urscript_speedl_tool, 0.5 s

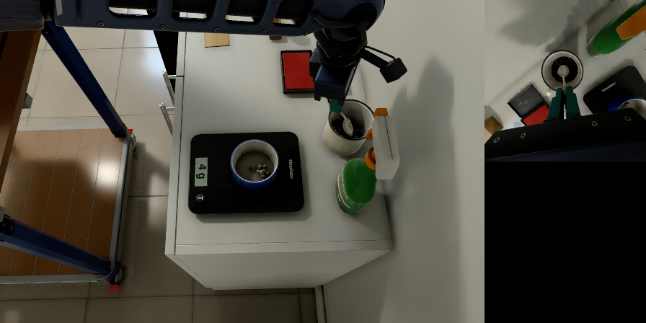R 164 565 363, 18 98 -6, -39 2 -92, 6. Camera 679, -1 92 40, 100 2 0

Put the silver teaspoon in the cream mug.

speedl(in_tool([0.011, 0.001, 0.039, -0.01, 0.04, 0.00]), a=5)
rq_move(255)
